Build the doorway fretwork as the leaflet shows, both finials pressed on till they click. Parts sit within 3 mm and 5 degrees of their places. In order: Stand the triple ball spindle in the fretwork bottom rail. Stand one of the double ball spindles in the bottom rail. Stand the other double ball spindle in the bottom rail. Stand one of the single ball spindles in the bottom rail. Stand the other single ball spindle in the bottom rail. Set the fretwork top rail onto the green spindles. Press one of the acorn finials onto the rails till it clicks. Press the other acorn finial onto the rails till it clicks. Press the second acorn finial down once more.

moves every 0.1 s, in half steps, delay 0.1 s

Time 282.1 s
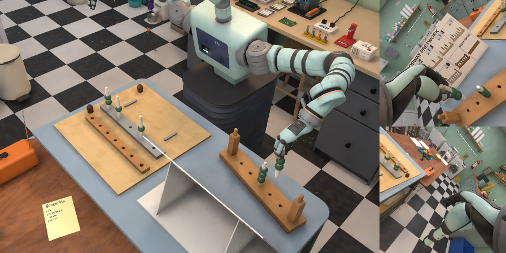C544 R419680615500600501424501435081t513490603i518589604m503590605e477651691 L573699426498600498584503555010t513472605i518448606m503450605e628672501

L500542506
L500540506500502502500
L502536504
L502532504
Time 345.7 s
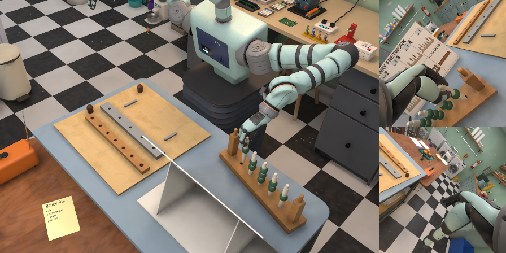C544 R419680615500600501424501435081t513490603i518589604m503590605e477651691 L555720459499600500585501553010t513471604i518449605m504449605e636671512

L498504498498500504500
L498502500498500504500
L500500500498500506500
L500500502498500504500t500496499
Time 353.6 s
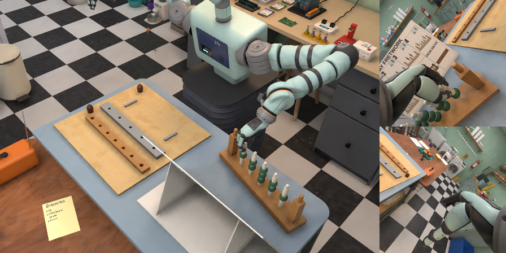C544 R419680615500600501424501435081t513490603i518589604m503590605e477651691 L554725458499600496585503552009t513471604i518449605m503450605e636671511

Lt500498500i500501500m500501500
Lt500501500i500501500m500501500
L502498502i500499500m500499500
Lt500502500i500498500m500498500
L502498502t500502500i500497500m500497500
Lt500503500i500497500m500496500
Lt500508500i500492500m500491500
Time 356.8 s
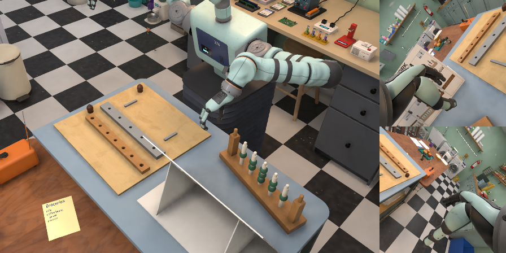C544 R419680615500600501424501435081t513490603i518589604m503590605e477651691 L523705466500600498582501558047t513491604i518431606m503430606e614675489

L411506525500498500500e408520455
L409516525500496500500
L407520523500496502500
L407520523500496502500
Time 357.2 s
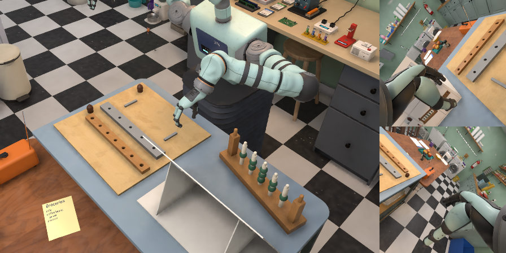C544 R419680615500600501424501435081t513490603i518589604m503590605e477651691 L502708471501600498580501560047t513491604i518431606m503430606e594679479

L413524523
L417528522500498502500
L417526520500498502500
L415522518500498502500
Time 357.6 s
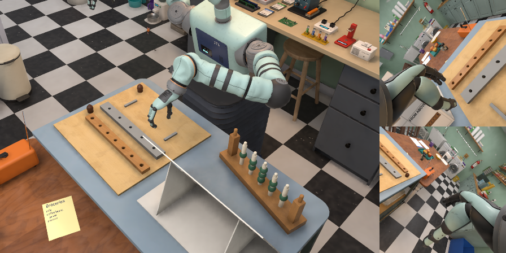C544 R419680615500600501424501435081t513490603i518589604m503590605e477651691 L482713476500600499579500562048t513491604i518431606m503430606e573683476

L417522516500496502500
L421524514
L423520514500498502500
L425516514500498502500
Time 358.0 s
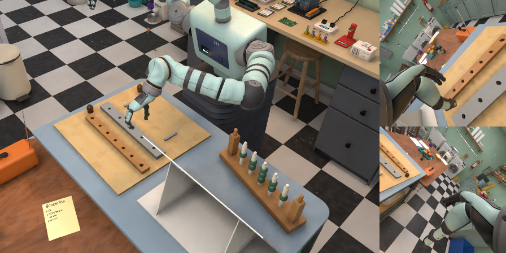C544 R419680615500600501424501435081t513490603i518589604m503590605e477651691 L463719480501600500577500563048t513491604i518431606m503430606e553687479

L433518516498498502500
L443522515498498502500
L456532510500498502500
L470542508
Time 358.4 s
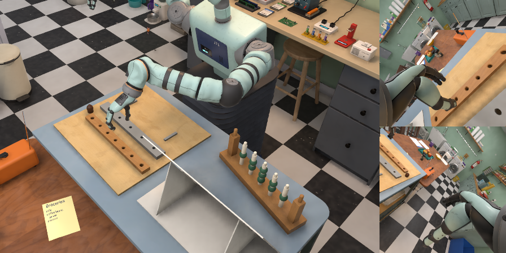C544 R419680615500600501424501435081t513490603i518589604m503590605e477651691 L447724483501600500576499565048t513491604i518431606m503430606e538690485

L484546503500498502500
L496544500
L502536500
L504528498500498500500
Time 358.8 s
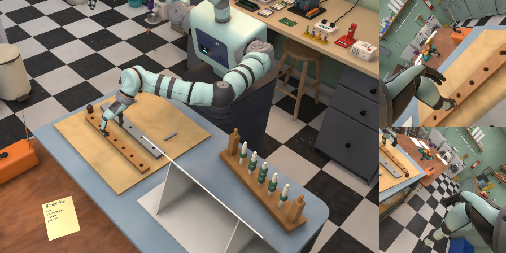C544 R419680615500600501424501435081t513490603i518589604m503590605e477651691 L442734485500600500575499566048t513491604i518431606m503430606e534695488

L502514500
hold
hold
hold
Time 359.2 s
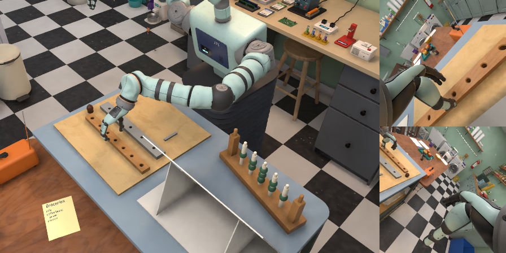C544 R419680615500600500424501435081t513490603i518589604m503590605e477651691 L442738485500600500575499566048t513491604i518431606m503430606e533697488

hold
hold
L506496498
hold
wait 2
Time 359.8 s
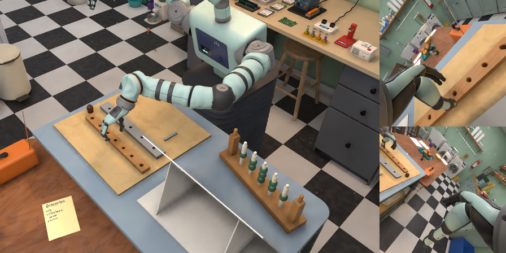C544 R419680615500600501424501435081t513490603i518589604m503590605e477651691 L442738484500600500575499566048t513491604i518431606m503430606e534697487

L504506502t500498500m500501500
L504516502t500494500i499502500m500502500
L504520502t500497500i500502500m500503500
L504522502t500497500m500501500
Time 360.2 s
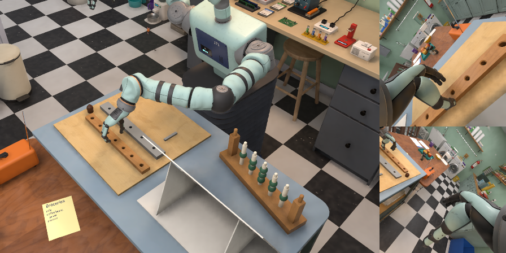C544 R419680615500600501424501435081t513490603i518589604m503590605e477651691 L442741484501600500575499567043t513487604i518432606m503432606e534698487

L504522502t500496500i500503500m500502500
L506520502t500501500i500502500
L504516502
L504512502
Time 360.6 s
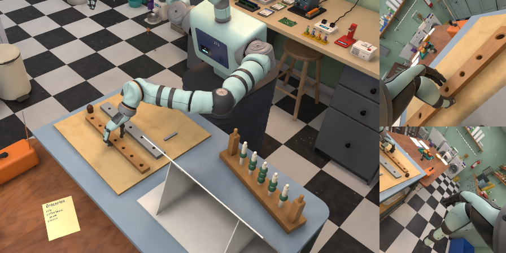C544 R419680615500600501424501435081t513490603i518589604m503590605e477651691 L443746485500600500575499566039t513486605i518434606m503434606e534701487

L502508502t500501500
L502506500
L502504500
Li500499500
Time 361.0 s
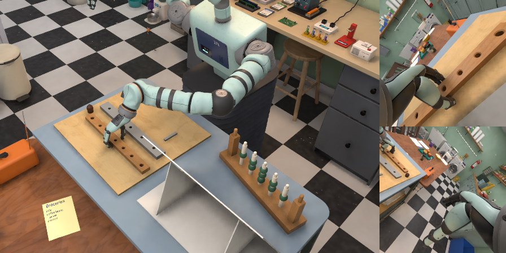C544 R419680615500600500424501435081t513490603i518589604m503590605e477651691 L443748485500600500575500566041t513487604i518434606m503434605e534703487

hold
hold
L500500500m501499500
L498498500
hold
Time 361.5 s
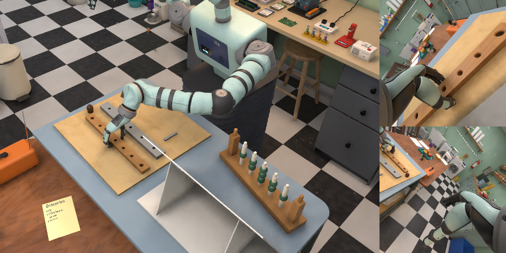C544 R419680615500600501424501435081t513490603i518589604m503590605e477651691 L442748485500600500575500567040t513488604i518435605m504434605e534703487

Li500498500
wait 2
L504496500t500495500i500505500m500505500
L504494500i500505500
Lt500495500i500505500m499505500
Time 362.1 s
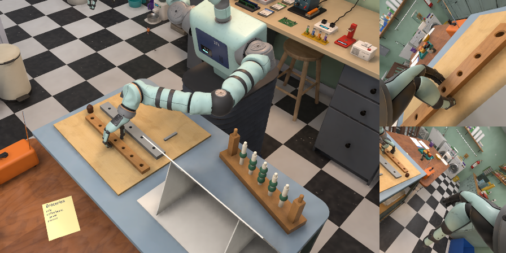C544 R419680615500600501424501435081t513490603i518589604m503590605e477651691 L442748485500600500575500567039t513487605i518435605m504435605e534703488

Lt500496500i500505500m499505500
Lt500501500i500501500m499500500
Lt500494499i500504499m500501499
Lt501487497i500507498m501503498
Lt501483496i500510498m501505499
Lm500505499
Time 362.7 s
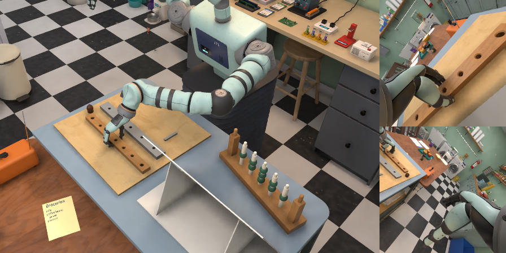C544 R419680615500600501424501435081t513490603i518589604m503590605e477651691 L442747485500600500575499566030t513482604i518440605m503439605e534703487

Li499511498m500506499
Lt501484496i499511497
hold
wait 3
L504486500
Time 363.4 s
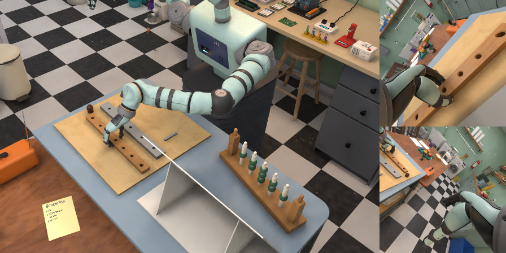C544 R419680615500600501424501435081t513490603i518589604m503590605e477651691 L442747485500600500575499566029t512482604i517440605m504440605e534703487

L504474500500502500500
L502466502
L502458502
L504452502
